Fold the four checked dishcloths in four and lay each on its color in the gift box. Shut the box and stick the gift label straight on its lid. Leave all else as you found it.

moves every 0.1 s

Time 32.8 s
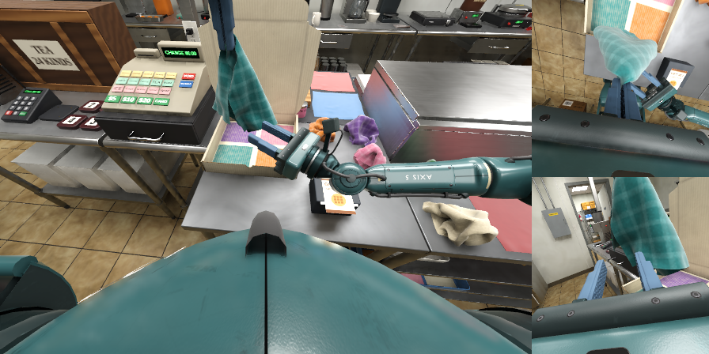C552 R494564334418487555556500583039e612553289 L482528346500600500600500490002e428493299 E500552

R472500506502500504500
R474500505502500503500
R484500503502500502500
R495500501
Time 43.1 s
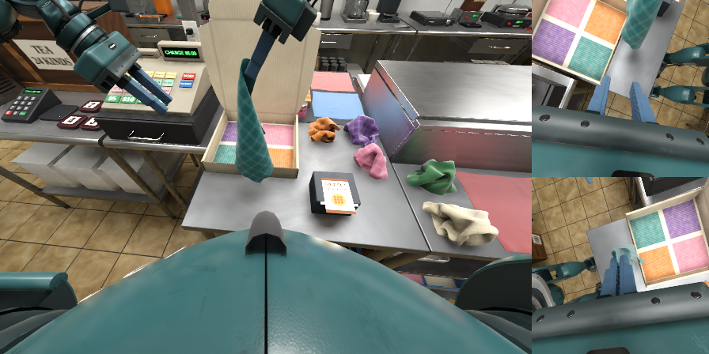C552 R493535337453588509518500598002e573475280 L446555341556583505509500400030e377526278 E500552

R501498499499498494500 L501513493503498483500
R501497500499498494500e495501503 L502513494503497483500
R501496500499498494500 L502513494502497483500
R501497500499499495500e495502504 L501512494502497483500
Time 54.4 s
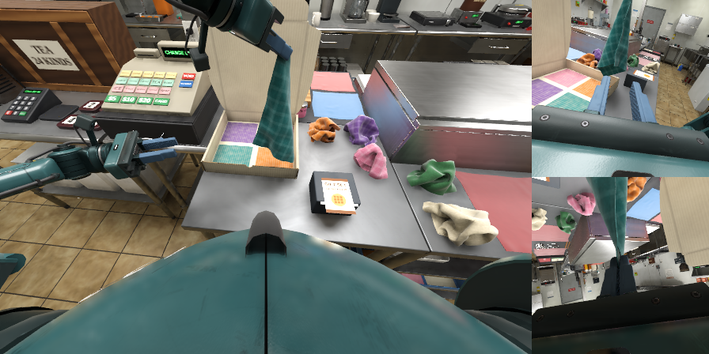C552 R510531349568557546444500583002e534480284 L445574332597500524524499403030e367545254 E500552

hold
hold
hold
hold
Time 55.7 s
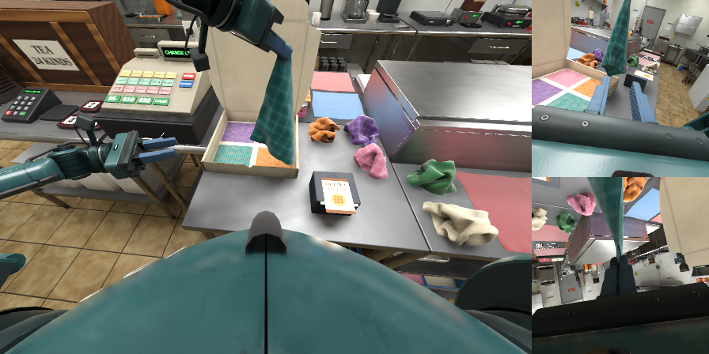C552 R510531349568557546444500583002e534480284 L445574332597500524524499403030e367545254 E500552

hold
hold
hold
hold
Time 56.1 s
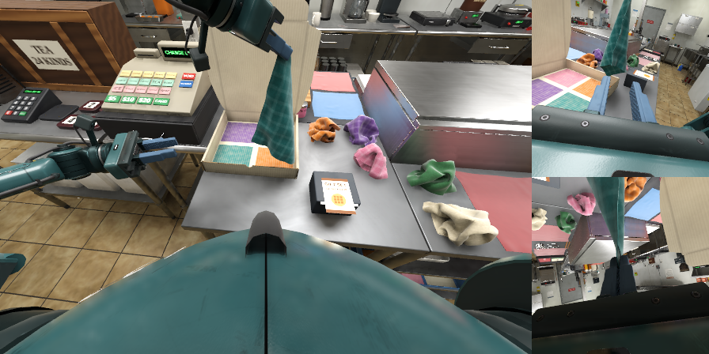C552 R510531349568557546444500583002e534480284 L445574332597500524524499403030e367545254 E500552

hold
hold
hold
hold
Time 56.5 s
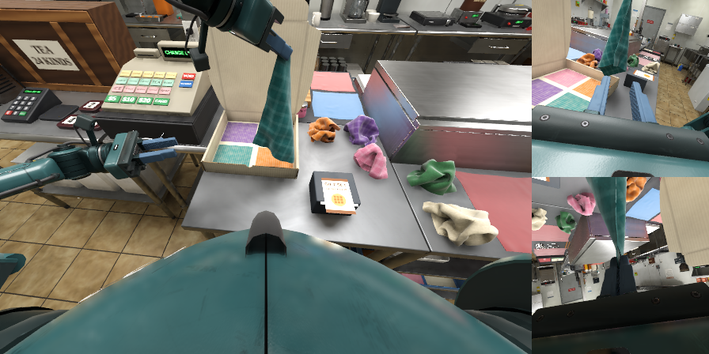C552 R510531349568557546444500583002e534480284 L445574332597500524524499403030e367545254 E500552

hold
hold
hold
L512502504
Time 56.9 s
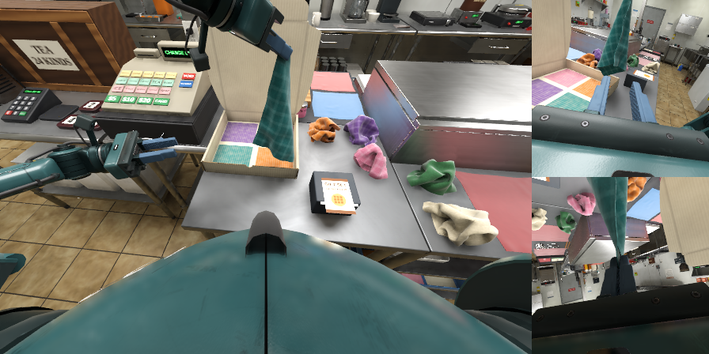C552 R510531349568557546444500583002e534480284 L445574332597500524524499403030e367545254 E500552

L525504509500501500500
L530506511e507508522
L529506510
L530506509500500500500
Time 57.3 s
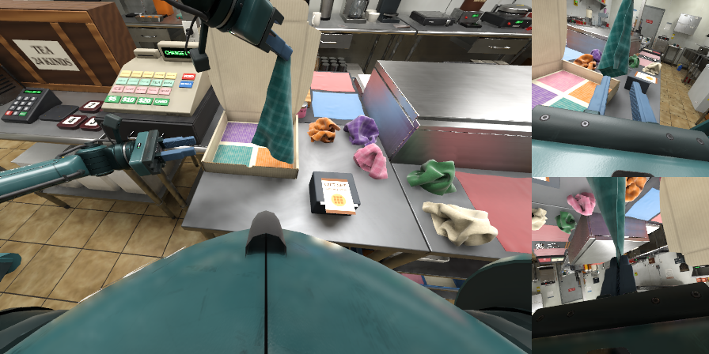C552 R510531349568557546444500583002e534480284 L457577336597500523523499403030e369549262 E500552

L530506509500501500500
L530506510
L530506510
L529505510500501500500
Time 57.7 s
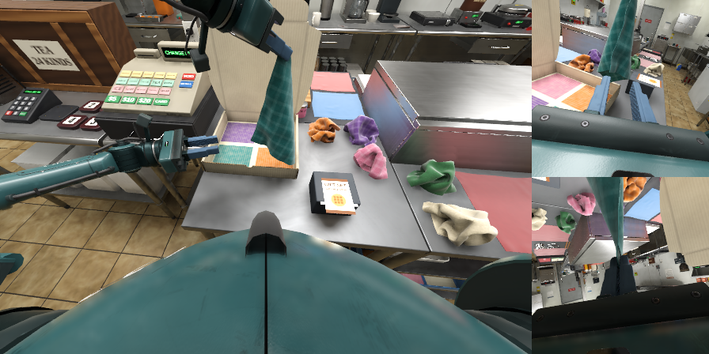C552 R510531349568557546444500583002e534480284 L469579340598500522522499402030e374554271 E500552

L529505511
L529506511e515508522
L527507510500500500500
R500499500 L516504506
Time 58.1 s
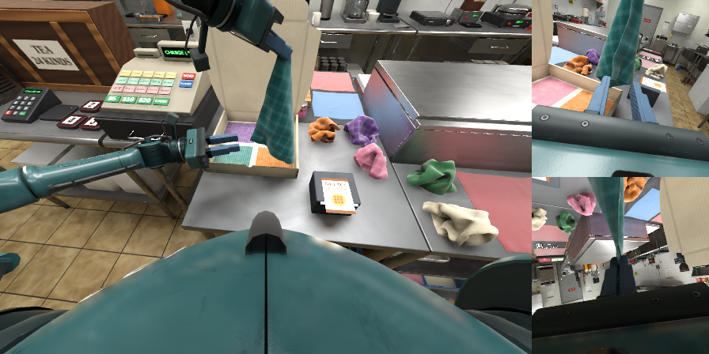C552 R510531349568557546444500583002e534480284 L483582345598500521521499402030e381558280 E500552

hold
hold
L499500500
hold
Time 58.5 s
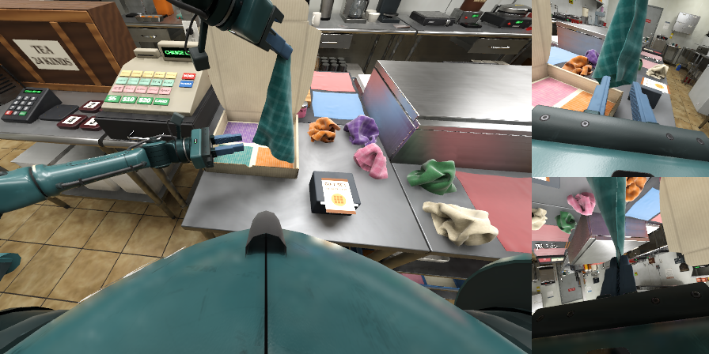C552 R510531349568557546444500583002e534480284 L484582345598500521521499402030e382559281 E500552

hold
hold
hold
hold
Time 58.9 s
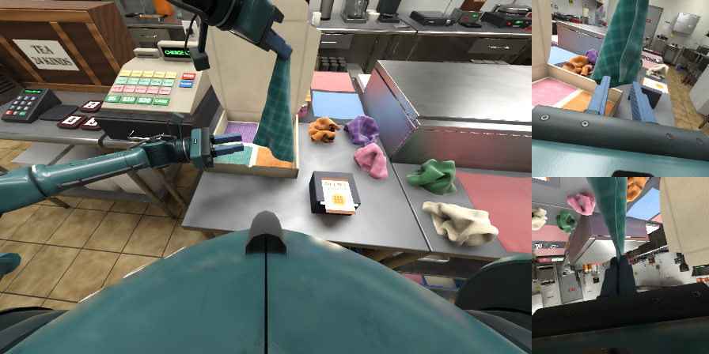C552 R510531349568557546444500583002e534480284 L484582345598500521521499402030e382559281 E500552

L506501500500507500500
L512501501500514500500
L516500502500516500500
L515500501500515500500
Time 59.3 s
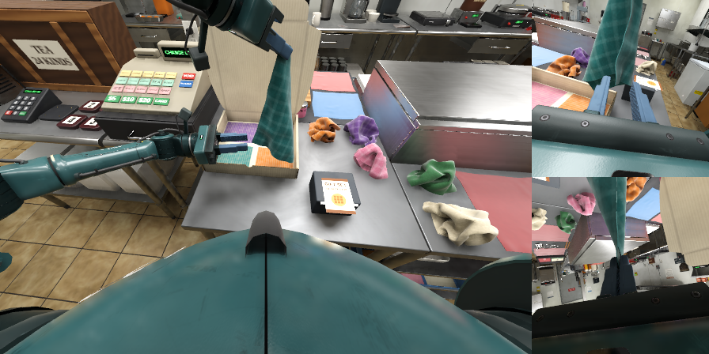C552 R510531349568557546444500583002e534480284 L488582345600500505505499400030e387558288 E500552

L514500500500510500500
L514500500
L514500500
L513500499
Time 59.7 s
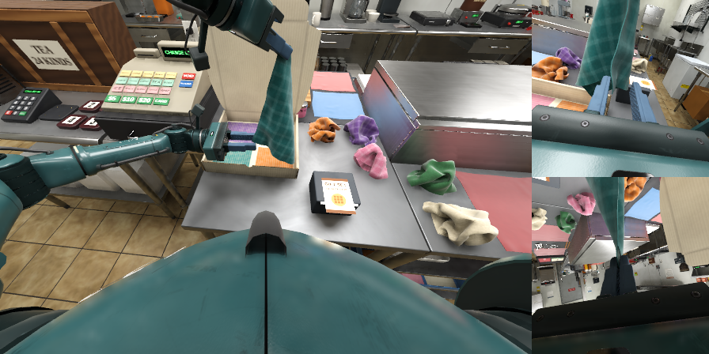C552 R510531349568557546444500583002e534480284 L495582345600500496496499400030e393559293 E500552

L508500499
L503500500
hold
hold
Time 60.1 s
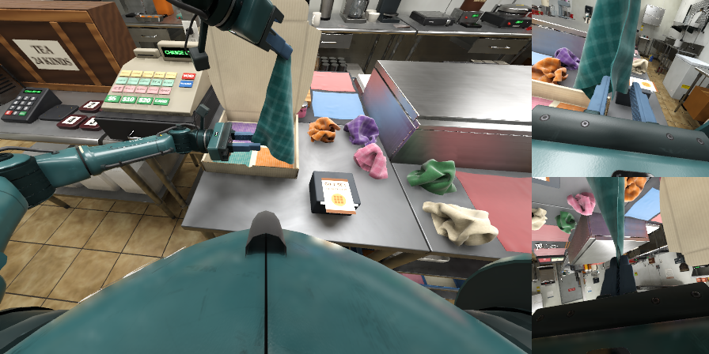C552 R510531349568557546444500583002e534480284 L497582345600500496496499400030e394559294 E500552

hold
hold
hold
hold
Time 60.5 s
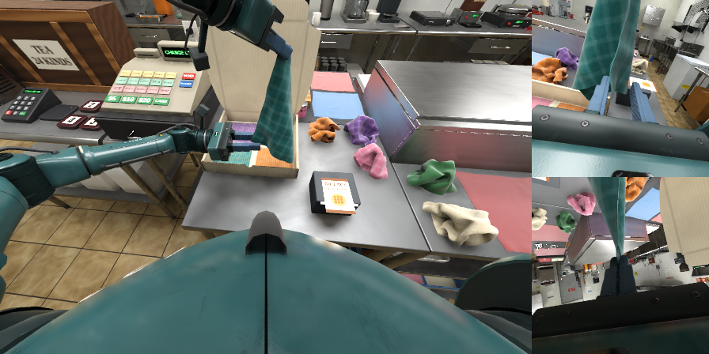C552 R510531349568557546444500583002e534480284 L497582345600500496496499400030e394559294 E500552

hold
hold
hold
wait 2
L500500500500500500469
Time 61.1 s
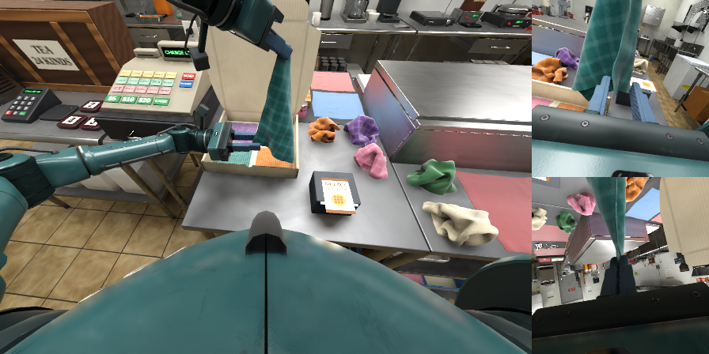C552 R510531349568557546444500583002e534480284 L497582345600500496496499400030e394559294 E500552

hold
hold
hold
hold
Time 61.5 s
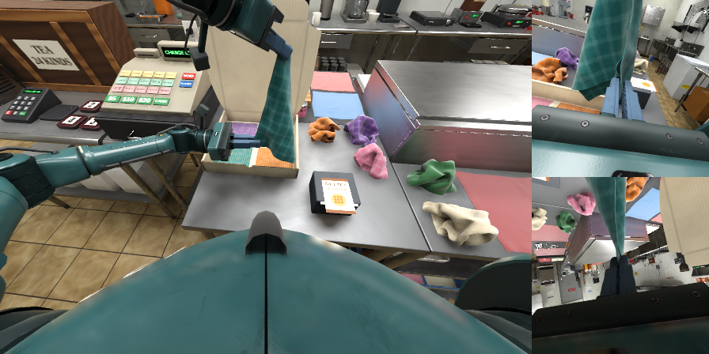C552 R510531349568557546444500583002e534480284 L497582345600500496496499400002e394559294 E500552

hold
hold
hold
hold
hold
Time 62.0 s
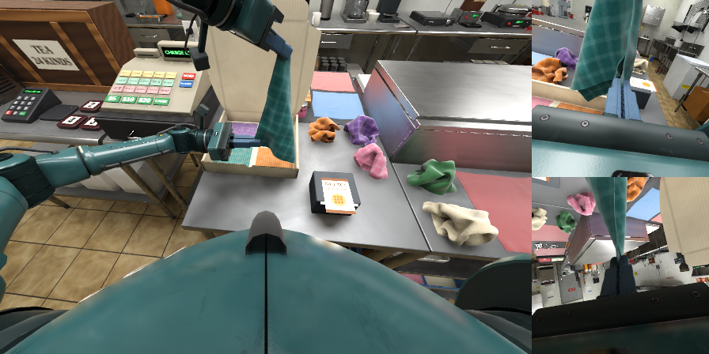C552 R510531349568557546444500583002e534480284 L497582345600500496496499400002e394559294 E500552

hold
R500504495499503504500 L496496497500500506500
R501507491497505509500 L491493494500500511500e488474498
R501508489497506511500 L489491493501500513500e487469497
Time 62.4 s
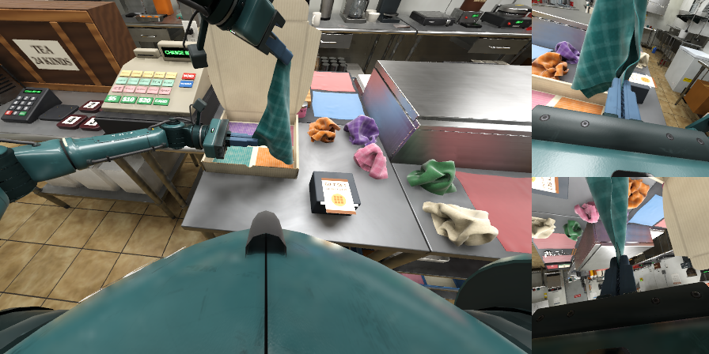C552 R510533347565564541448497585002e536480285 L494580344599510496497499400002e391554293 E500552

R501508488497506511500 L490492492501501513500e489469497
R501508488497506511500 L489491492501501513500
R501507489497506511500 L489491492501501513500
R501507489497506511500 L489491492501501513500
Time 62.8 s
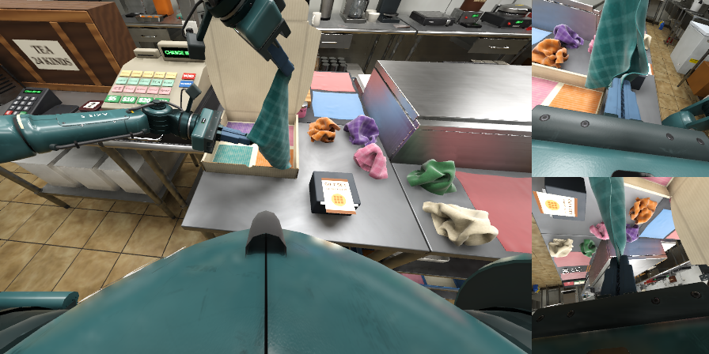C552 R510536342557575533457493590002e542479286 L490576340596529496495500400002e386541291 E500552

R500508489497505511500 L489491493500501513500
R500508489497505511500 L489490493500501513500
R500508489497506511500 L489490493501501513500
R500508489497506511500 L488491493501500513500
